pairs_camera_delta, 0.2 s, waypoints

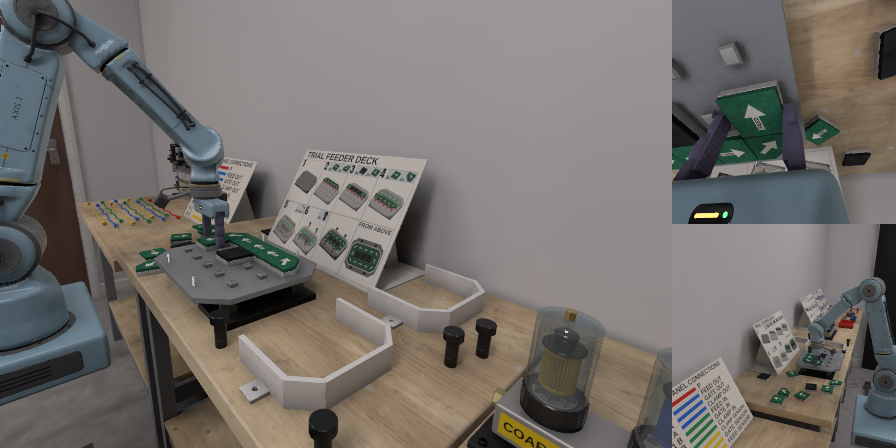R -296 24 806, -3 97 24, -65 -20 73, 60. Base. Camera 315, 2 -97 -26

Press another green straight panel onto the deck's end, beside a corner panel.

position x=+0 y=-11 z=-3 rotation rx=-0.1 ry=+0.0 rz=-0.1
